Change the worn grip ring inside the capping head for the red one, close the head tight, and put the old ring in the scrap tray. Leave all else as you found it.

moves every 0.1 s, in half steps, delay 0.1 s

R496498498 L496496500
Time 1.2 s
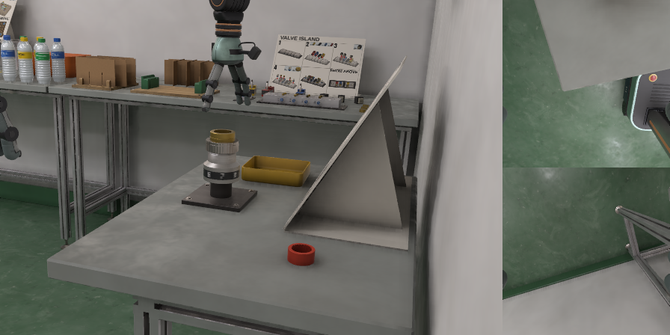C515 R425535372500600500556500583126t500425646i512574647m488574647e361501414 L486547556501600500446500416126t500575645i512426647m488426647e432451603

B503498501
B511493505
R498500499 B523486511
B535480517
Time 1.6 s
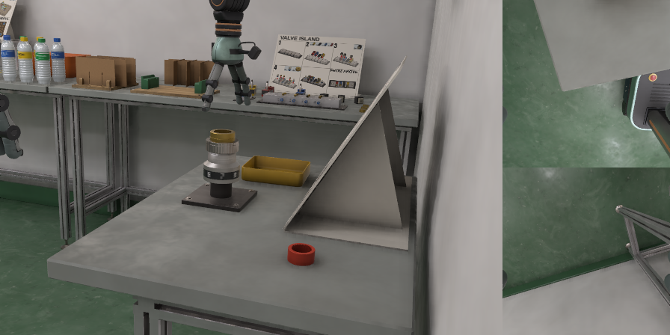C515 R428534370500600500554500584126t500425646i512574647m488574647e364501409 L487546555501600499447500415126t500575645i512426647m488426647e433451600

B544474521
B550470523
B556467525
B558467527
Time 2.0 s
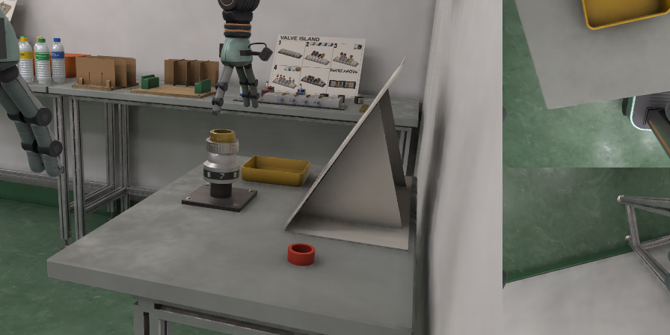C515 R448535353500600500549500587126t500425646i512574647m488574647e381501390 L494546542500600500453500412126t500575645i512426647m488426647e437451584

B555469526
B552470525
B545473521
B536478517
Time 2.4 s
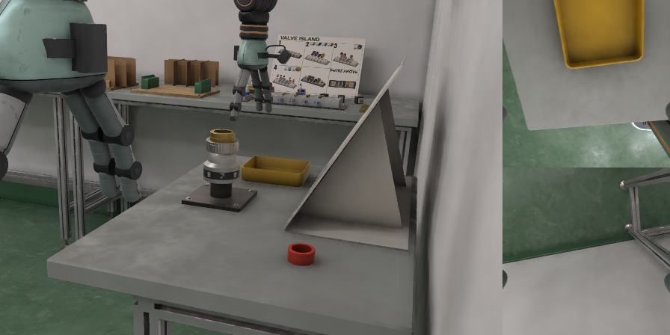C515 R470535339500600500542500591126t500425646i512574647m488574647e400501371 L502547530500600500459500409126t500575645i512426647m488426647e442450568

B526484512
B516491508
hold
hold
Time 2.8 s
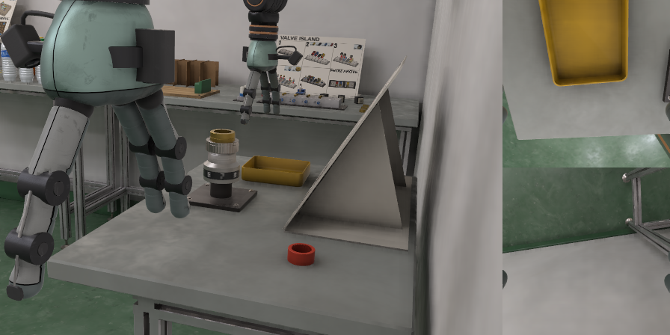C515 R477535334500600501540500592126t500425646i512574647m488574647e406502364 L505547526500600500462500408126t500575645i512426647m488426647e444450563

hold
hold
hold
hold
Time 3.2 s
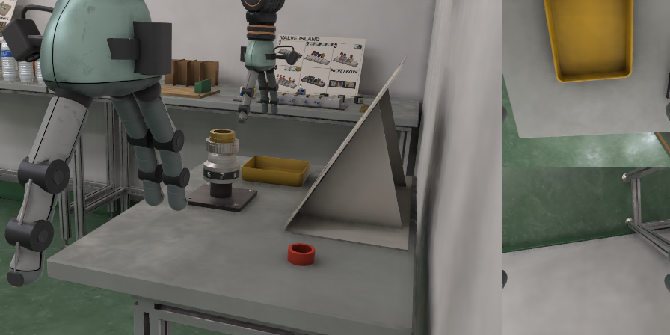C515 R477534335500600500540500592126t500425646i512574647m488574647e407501364 L505547527500600500462500408126t500575645i512426647m488426647e444451563

R500500496
hold
hold
hold
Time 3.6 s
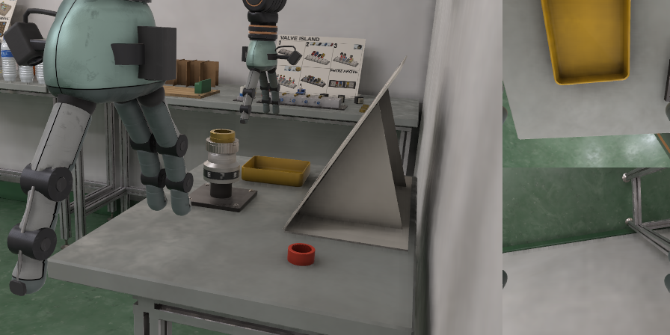C515 R477534335500600500540500592126t500425646i512574647m488574647e407501364 L505547527500600500462500408126t500575645i512426647m488426647e444450563

L495496496500508500500
L493494491500518500500t500499500i500501500m500501500
L492492484501528498500t500495502i500504502m500504502
L490492483501534498500t500498500i500502500m500502500
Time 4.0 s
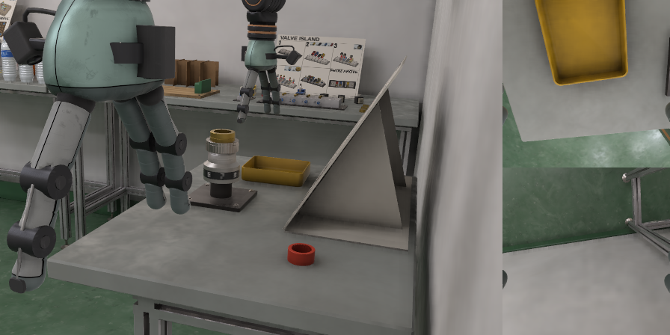C515 R477535335500600500540500592126t500425646i512574647m488574647e407501364 L504546526500600500454500411126t500575646i512427647m488427647e443451563

L490492481500538500500t500495502i500504502m500504502
L490492483500540500500t500500499i500501499m500501499
L489492480500540500500t500495502i500504501m500504501
L489492480500538500500t500500499i500500499m500500499
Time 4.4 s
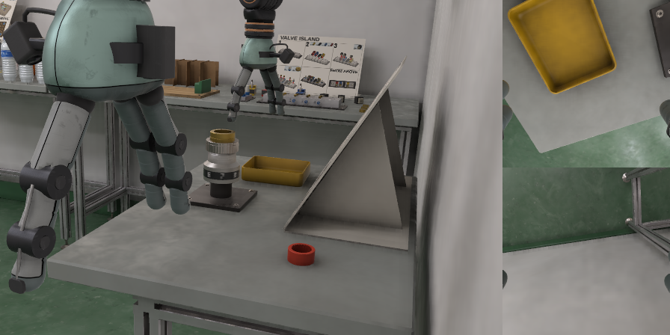C515 R477534335500600500540500592126t500425646i512574647m488574647e407501364 L503545521501600500429500430123t500571647i512431648m488431648e443453563

L491492479500538500500t500494501i500503501m500503501
L491492479500540500500t500501498i500500499m500500499
L490492481500540500500t500496501i500503501m500503501
L490492481500538500500t500502499i500500499m500500499
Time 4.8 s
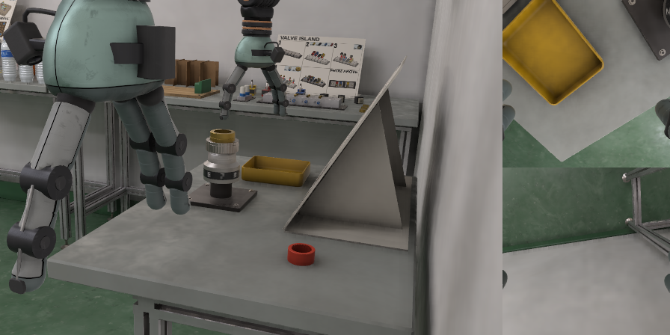C515 R477535335500600500540500592126t500425646i512574647m488574647e407501364 L501544518500600500414500449118t500568647i512432648m488432648e442456562

L490492481500538500500t500496500i500502500m500502500
L490492481500538500500t500502499i500500499m500500499
L490492481500538500500t500496500i500502500m500502500
L490494481500540500500t500502499i500500499m500500499
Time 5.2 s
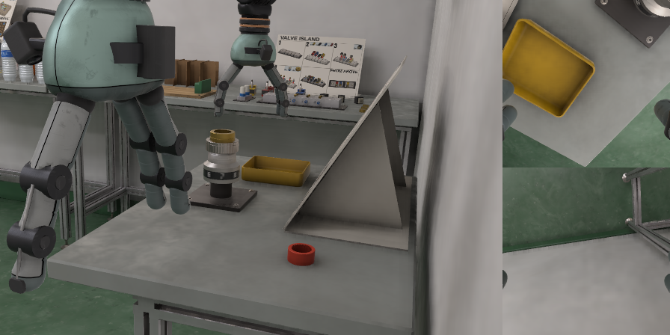C515 R477534335500600500540500592126t500425646i512574647m488574647e407501364 L500543514500600499403500475115t500566646i512434647m488434647e441460561

L490494481500540500500t500497500i500501500m500501500
L490494481500538500500t500502499i500498499m500498499
L490494481500538500500i500500499m500500499
L489494480500538500500t500501500i500499500m500499500
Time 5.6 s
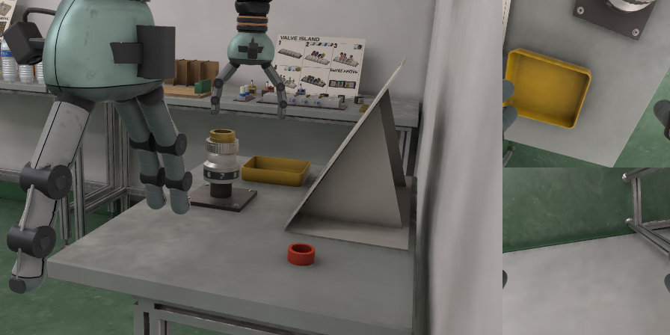C515 R477534335500600500540500592126t500425646i512574647m488574647e407501364 L498543510500600499400500507115t500566646i512434647m488434647e439466559

L490494481500538500500t500496501i500503501m500503501
L489492478500538500500t500499500i500501500m500501500
L489492478500538500500t500495501i500505501m500505501
L489492480500540500500t500500499i500502499m500502499
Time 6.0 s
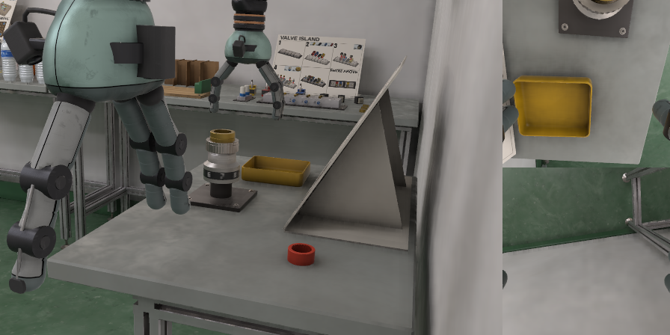C515 R477534335500600500540500592126t500425646i512574647m488574647e407501364 L497542506499600499405500530112t500564646i512436647m488436647e438470558

L490494481500540500500t500494501i500505501m500505501
L490494481500538500500t500500499i500500499m500500499
L490492481500538500500t500496501i500504501m500504501
L490492481501538498500t500502499i500500499m500500499
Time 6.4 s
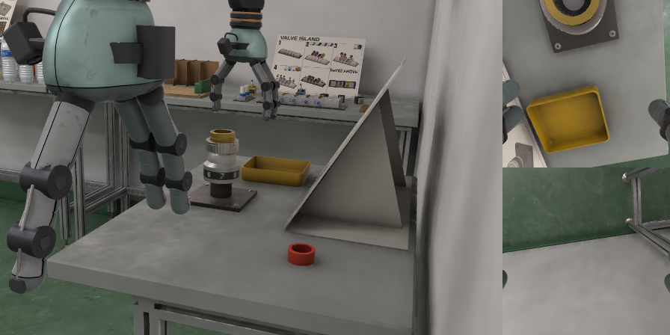C515 R477535335500600500540500592126t500425646i512574647m488574647e407501364 L495541502499600499419500559105t500561646i512439647m488439647e436477554

L491494479500538500500t500497500i500503500m500503500
L491494479500538500500t500502499i500499499m500499499
L491494479500540500500t500501500i500499500m500499500
L488494482500538500500t500501500i500500499m500500499
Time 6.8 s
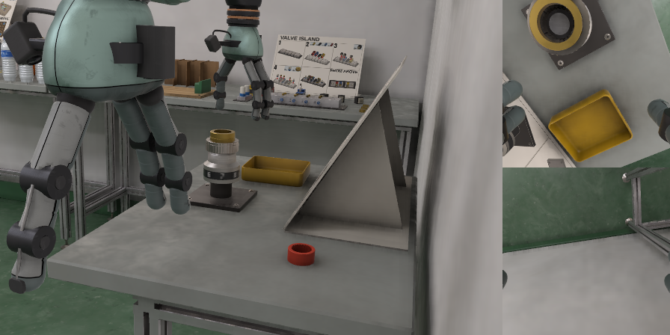C515 R477535335500600500540500592126t500425646i512574647m488574647e407501364 L494540498499600500439500579104t500561646i512440647m488440647e435482551

L488494482500540500500i500501500m500501500
L490492483500540500500t500499500m500501500
L492492482500538500500t500498499m500501500
L492492482500538500500t500499500i500501500
